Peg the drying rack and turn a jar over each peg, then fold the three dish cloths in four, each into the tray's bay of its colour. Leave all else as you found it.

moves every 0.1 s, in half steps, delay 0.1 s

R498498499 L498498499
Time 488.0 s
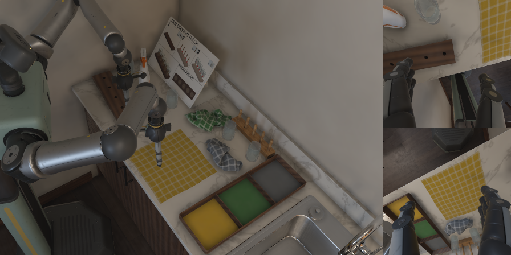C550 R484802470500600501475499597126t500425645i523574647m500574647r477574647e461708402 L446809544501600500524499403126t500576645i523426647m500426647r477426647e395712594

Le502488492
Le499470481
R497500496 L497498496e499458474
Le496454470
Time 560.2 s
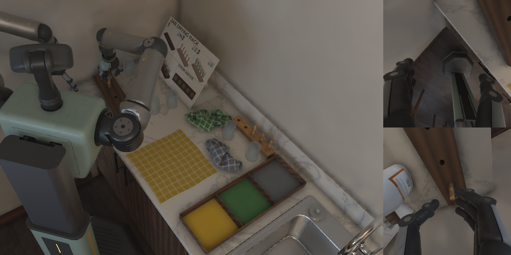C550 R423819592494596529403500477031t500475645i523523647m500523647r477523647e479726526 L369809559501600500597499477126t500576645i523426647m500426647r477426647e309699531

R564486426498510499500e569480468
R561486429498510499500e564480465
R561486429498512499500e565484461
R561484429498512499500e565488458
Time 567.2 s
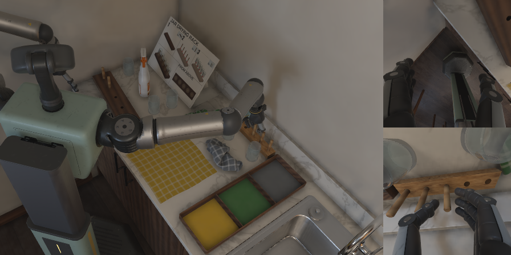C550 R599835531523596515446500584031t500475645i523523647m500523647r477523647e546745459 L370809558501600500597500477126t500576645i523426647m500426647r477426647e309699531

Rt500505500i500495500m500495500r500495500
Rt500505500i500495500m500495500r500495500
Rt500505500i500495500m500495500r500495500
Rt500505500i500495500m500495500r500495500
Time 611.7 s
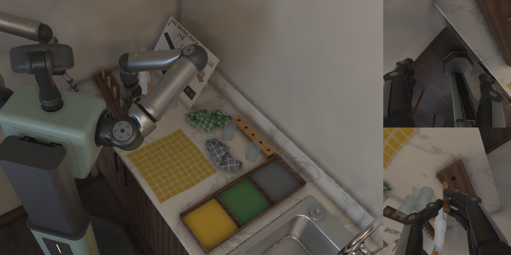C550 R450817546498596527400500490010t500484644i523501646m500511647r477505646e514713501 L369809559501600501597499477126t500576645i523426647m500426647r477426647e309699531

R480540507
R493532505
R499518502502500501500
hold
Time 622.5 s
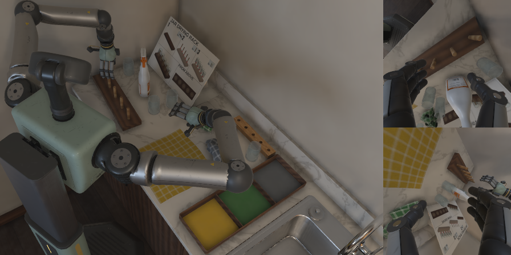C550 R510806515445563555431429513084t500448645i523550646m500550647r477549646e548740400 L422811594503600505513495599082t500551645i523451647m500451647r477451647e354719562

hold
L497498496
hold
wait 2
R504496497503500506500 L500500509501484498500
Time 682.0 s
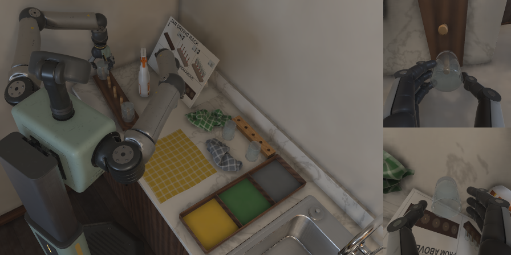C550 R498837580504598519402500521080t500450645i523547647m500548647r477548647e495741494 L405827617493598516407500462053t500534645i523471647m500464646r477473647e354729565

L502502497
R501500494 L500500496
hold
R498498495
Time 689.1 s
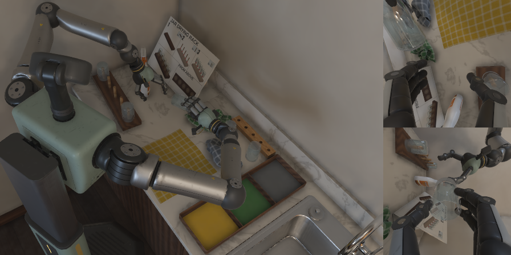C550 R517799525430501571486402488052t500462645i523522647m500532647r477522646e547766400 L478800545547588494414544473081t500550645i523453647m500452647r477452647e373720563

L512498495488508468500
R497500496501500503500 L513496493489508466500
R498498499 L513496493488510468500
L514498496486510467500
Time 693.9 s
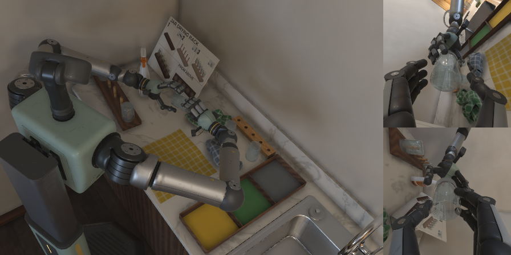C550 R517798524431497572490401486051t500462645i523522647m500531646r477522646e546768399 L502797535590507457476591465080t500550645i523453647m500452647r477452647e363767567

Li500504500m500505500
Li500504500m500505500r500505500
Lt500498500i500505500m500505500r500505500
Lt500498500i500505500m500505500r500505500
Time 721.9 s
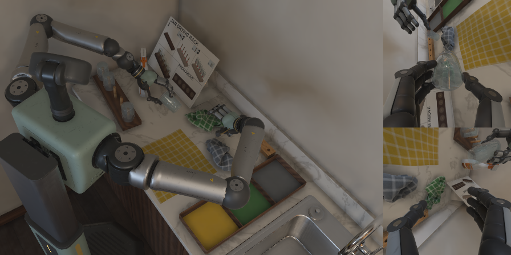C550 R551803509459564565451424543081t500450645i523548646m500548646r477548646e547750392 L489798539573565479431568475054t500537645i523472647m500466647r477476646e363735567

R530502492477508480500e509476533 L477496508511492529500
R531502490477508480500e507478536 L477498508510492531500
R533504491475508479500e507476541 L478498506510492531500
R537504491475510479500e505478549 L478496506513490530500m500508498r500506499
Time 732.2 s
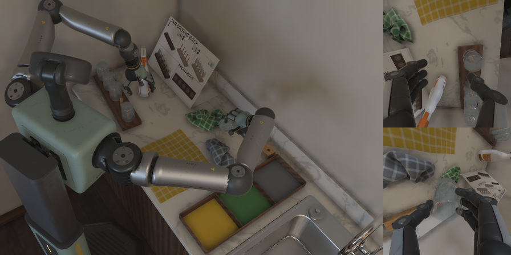C550 R564803507466572560447432551051t500465645i523525646m500533647r477524647e548744399 L464803552520598507407521469081t500550645i523453647m500452646r477452646e378712559

R441488515527490522500 L556486465490508469500
R433492522527490522500 L539490476488508468500
R429494524527490522500 L523496488488510468500
R425496527528490523500 L516498493486510467500
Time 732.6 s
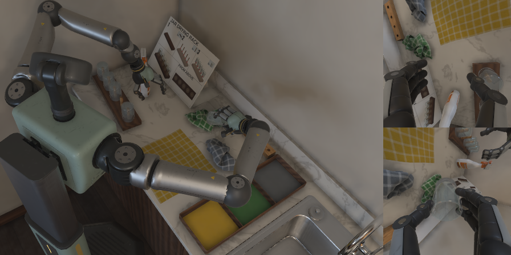C550 R551801511451552570456416532051t500465645i523525646m500533647r477524647e547749393 L476800546541591498412539473081t500550645i523453647m500452646r477452646e375717561

R428496526528492523500 L512496495488510468500
R429498524526492524500 L512496495488510468500
R428496526527490522500 L513496493488508468500
R428496526528490523500 L513498493488508468500e456548509
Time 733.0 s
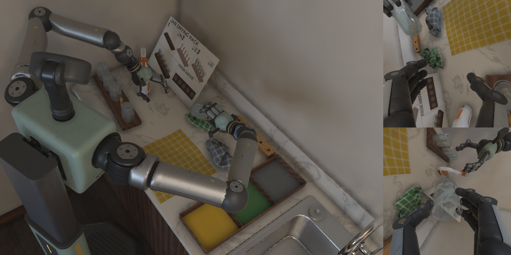C550 R534800518438526574472405509051t500465645i523525646m500533647r477524647e547758392 L480799545563576485423559474081t500550645i523453647m500452646r477452646e361730566

R428498526528492523500e502536529 L514498496487510465500e458548506
R436496524523494520500 L514498496486510467500e465552505
R448496519521494516500 L512496495488510468500
R461498512515496513500 L512496495488508468500
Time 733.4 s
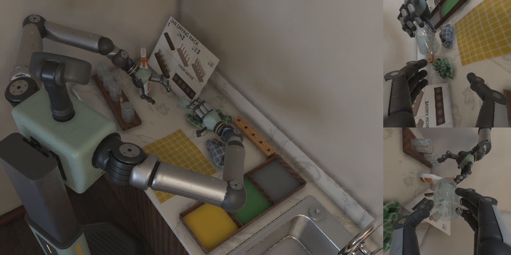C550 R522799522432505573485401493051t500465645i523525646m500533647r477524647e547763396 L484799544576560476435572474081t500550645i523453647m500452646r477452646e355738567

R472496509511496509500 L515496494488508468500
Rt500513498i500494499 L516498493488510468500
R493498501 L515498494487510465500
R498498499 L514498496489508466500
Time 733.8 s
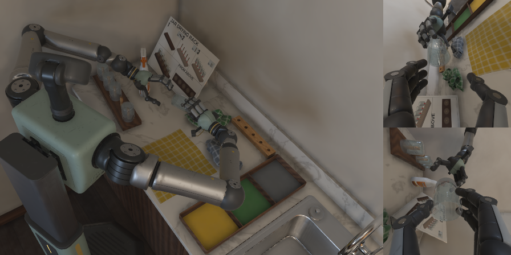C550 R517799524430497572490402486051t500465645i523525647m500533647r477524647e547768399 L488798543586538466452583472081t500550645i523453647m500452646r477452646e351749567

L514498496488508468500
R498498499502500501500 L513498493488508473500
L510498494490506476500e517534498
L507498495494504483500
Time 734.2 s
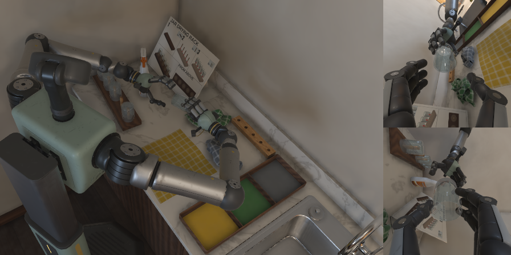C550 R517799524430496572490402485051t500464645i523524647m500533647r477524647e547768400 L491797542590516459469589467081t500550645i523453647m500452646r477452646e352760567

L504498497495504488500
L499498497
L497498498499500497500
L497498496
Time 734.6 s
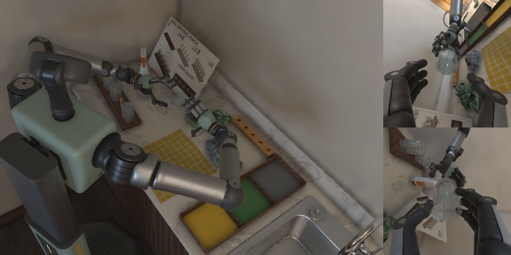C550 R517799524430496572490402485051t500464645i523524647m500533647r477524647e547768400 L492797542590508456475590465081t500550645i523453647m500452646r477452646e354764566

hold
L498498499
hold
L500498496
L507498492
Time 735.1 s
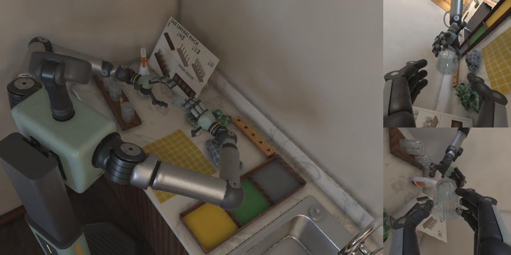C550 R517799524430496572490402485051t500464645i523524647m500533647r477524647e547768400 L492797541590507456476591465081t500550645i523453647m500452646r477452646e354764566

L513498489
L520500486
L523500483
L524500481
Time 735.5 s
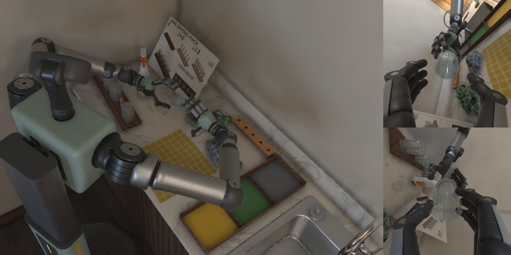C550 R517799524430496572490402485051t500464645i523524647m500533647r477524647e547768400 L496797539590507456476591465081t500550645i523453647m500452646r477452646e357765566

L521500482
L516500484
L511498488
L508498491
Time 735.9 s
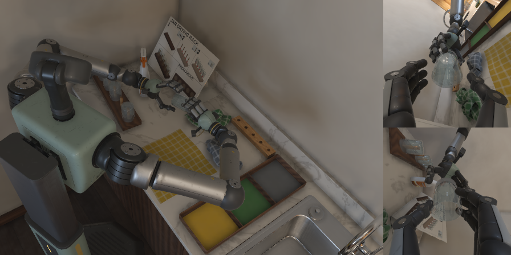C550 R517799524430496572490402485051t500464645i523524647m500533647r477524647e547768400 L501797536590507456475590465081t500550645i523453647m500452646r477452646e362767567

L504498493
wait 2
L497498501
hold
Lt500497500i500503500m500504500r500504500
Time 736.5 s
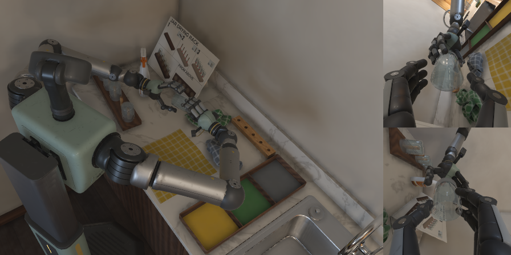C550 R517799524430496572490402485051t500464645i523524647m500533647r477524647e547768400 L503797535590507456476590465081t500550645i523453647m500452646r477452646e364767566

Lt500495500i500504500m500505500r500505500
Li500504500m500505500r500505500
Li500504500m500505500r500505500
Lt500497500i500505500m500505500r500505500
Li500505500m500505500r500505500
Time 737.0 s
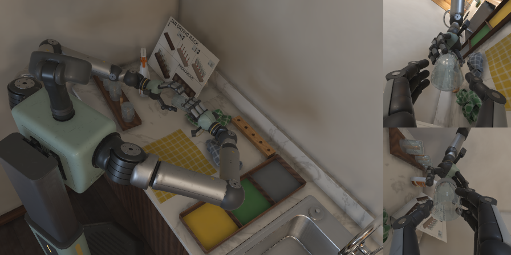C550 R517799524430496572490402485051t500464645i523524647m500533647r477524647e547768400 L503797535590507456476590465071t500546645i523457647m500458646r477458646e364767566

Lt500496500i500505500m500505500r500505500
Lt500495500i500505500m500505500r500505500
Lt500495500i500505500m500505500r500505500
Lt500495500i500505500m500505500r500505500
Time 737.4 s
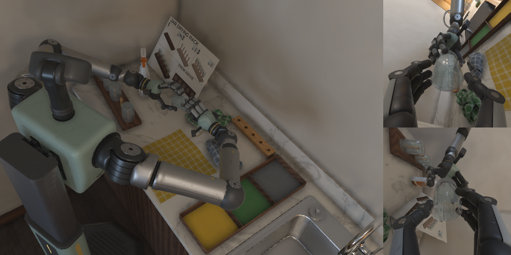C550 R517799524430496572490402485051t500464645i523524647m500533647r477524647e547768400 L503797535590507456476590465063t500543645i523462647m500463646r477463646e364767566

Lt500495500i500505500m500505500r500505500
Lt500495500i500505500m500499500r500505500
Lt500495500i500506500m500499500r500505500
Lt500501500i500506500r500505500
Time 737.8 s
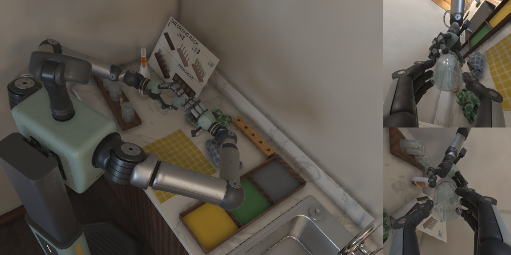C550 R517799524430496572490402485051t500464645i523524647m500533647r477524647e547768400 L503797535590507456476591465055t500538645i523468647m500465647r477468647e364767566

Lt500501500i500506500r500505500
Li500501500r500505500
Lr500505500
Lr500505500
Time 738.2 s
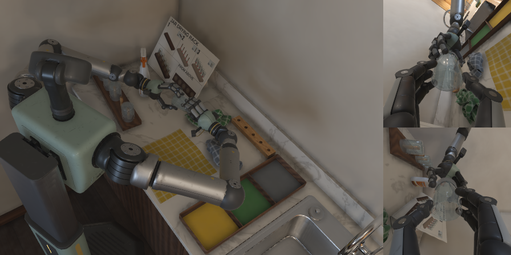C550 R517799524430496572490402485051t500464645i523524647m500532647r477524647e547768400 L503797535590507456476590465057t500538645i523471647m500464647r477474647e364767567

Lt500495500i500505499m500502500r500501500
Lt500489498i500507498m500505499r500503498
Lt500485497i500509498m500507499r500506498
Li500508498
Li500509498m500507499r500508498
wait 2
Rt500507499i500498500m500496499r500496499
Rt500501500i500499500m500499500r500499500
Rt500499500i500501500m500501500r500501500
Rm500501500
R497498498t500499500i500502500m500502500r500502500
Ri500502500m500502500r500502500
Rt500496500i500506500m500505500r500505500
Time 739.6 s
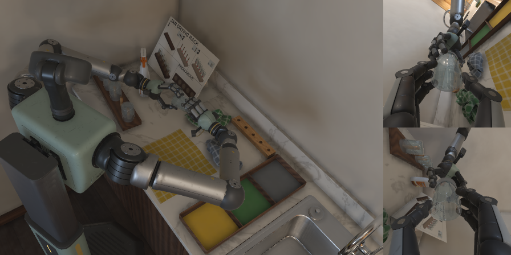C550 R517799524430496572490402485055t500461645i523526647m500534647r477525647e547768400 L503797535590507456476590465053t500536645i523473647m500466646r477475646e364767566

Rt500492500i500512500m500508500r500512500
Rt500487500i500516500m500511500r500517500
Rt500487500i500517500m500512500r500517500
Rt500492500r500513500
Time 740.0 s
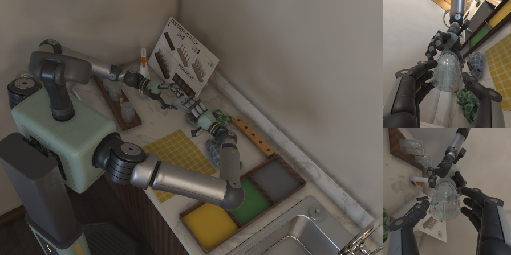C550 R517799524430496572490402485076t500451645i523541647m500544647r477541647e547768400 L503798535590508456475590465053t500536645i523473647m500466646r477475646e364767566

Rt500497500m500504500
Rt500501500
Rt500502500
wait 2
R513498489
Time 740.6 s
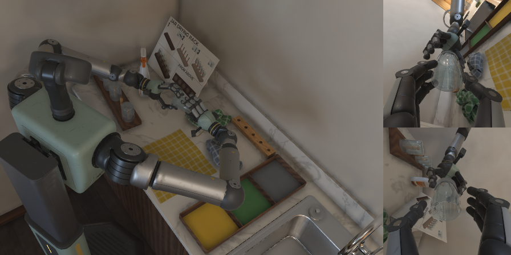C550 R517799524430496572490402485082t500449645i523547647m500548647r477548647e547768400 L503797535590508456475590465053t500536645i523473647m500466646r477475646e364767566

R530498475499500497500
R544500463496498491500
R547500458493494484500 L497498498502500501500
R532502468489492478500 L491498500503498506500
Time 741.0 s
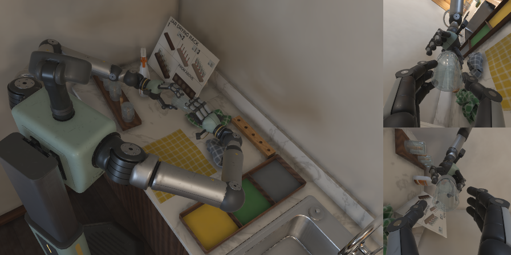C550 R523799520430499571488402487081t500449645i523547647m500548647r477548647e546766396 L503797535590508456475590465053t500536645i523473647m500466646r477475646e364767566

R514504480486490472500 L486496504505496512500
R503502486485488469500 L478494506507494520500e487456507
R502502485487488470500 L475494507510492526500e484442507
R503502483486488472500 L474494506511492529500e493442505
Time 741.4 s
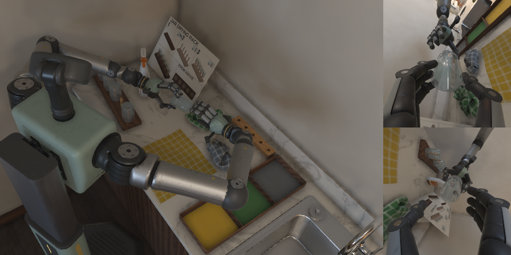C550 R528801514427519565470405494081t500450645i523547647m500548647r477548647e547758395 L500797536590518459468589468053t500536645i523473647m500466646r477475646e361761567

R503502483484488471500 L474496506511492529500
R504502484485490469500 L475496509511492529500
R504504484485490469500 L475494509512492532500
R503504486484488471500 L474494506512492532500
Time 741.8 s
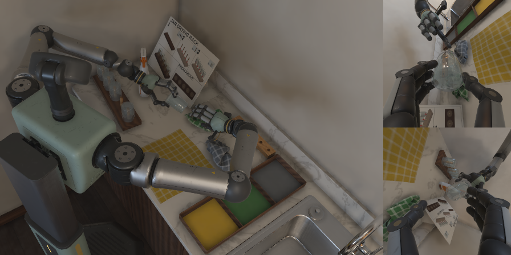C550 R530802510429543555448414500081t500450645i523547647m500548647r477548647e548748398 L495797538585543468449581472053t500536645i523473647m500466646r477475646e359746568

R503502486486488472500 L475494507511490529500
R502502485486490472500 L475496507511490529500
R502504485486490472500 L475494507511492529500
R503504483486488472500 L475494507511492529500e534442489
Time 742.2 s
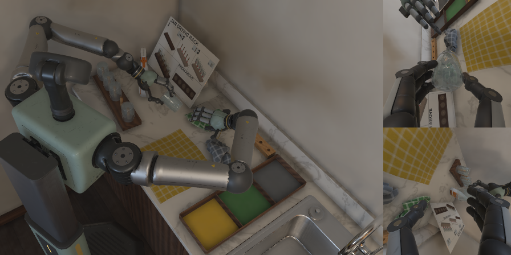C550 R531803507435561546433426503081t500450645i523547647m500548647r477548647e549743402 L490797540576561477435571474053t500536645i523473647m500466646r477475646e361738567

R503502483485488469500e498460531 L475494507512492532500
R502504485485490469500e497460530 L475496507512492532500
R502504485486490472500 L475496507511492529500
R502504485486488472500 L477496508511490529500
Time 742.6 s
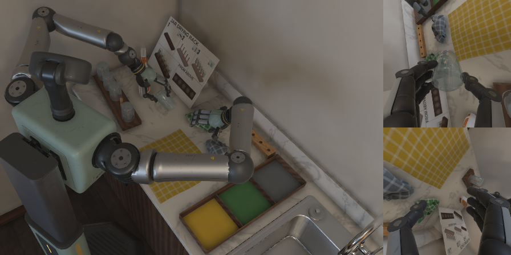C550 R532805504447578534418443504081t500450645i523547647m500548647r477548647e548736406 L485797541561578487421556474053t500536645i523473647m500466646r477475646e368726565

R502504485486488472500 L477494508511490529500
R502504485486490472500 L475496509512492532500
R500504484486490472500 L471496511512492532500
R500504484486490472500 L457498515511490529500
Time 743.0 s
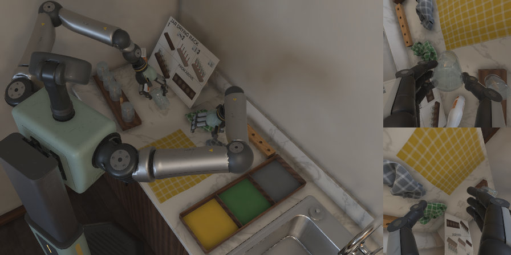C550 R534807500462590521408461501081t500450645i523547647m500548647r477548647e547730411 L480797543542591497412539473053t500536645i523473647m500466646r477475646e378716561

R500504484485490469500 L441498524511490529500e518466480
R499504486485488469500 L425500531511492529500e505468482
R499504486486488472500 L419502535510492526500e498476487
R501504487489490475500 L416504535509492528500e497478489
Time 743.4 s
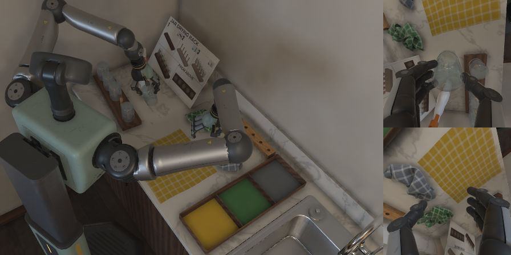C550 R535808497482598509402482496081t500450645i523547647m500548647r477548647e546724417 L468797548521598507407522469053t500536645i523473647m500466646r477475646e382709556

R501502489491494479500e489472528 L418504536509492528500e500466479
R500502491493496484500e486470524 L422508537510494524500e496470482
R499500490494496490500e488476521 L424512537509494521500
L432516535506496515500
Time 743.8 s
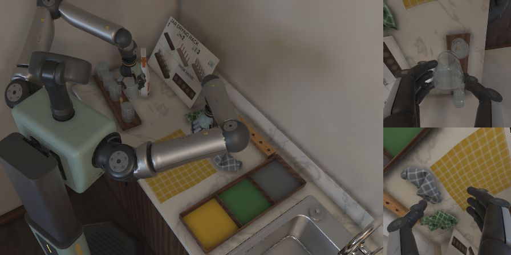C550 R536809494498600501400498491081t500450645i523547647m500548647r477548647e543719422 L450799557501599514407506464053t500536645i523473647m500466646r477475646e380703553

L446520531
L459518523
L472514517
L485506506
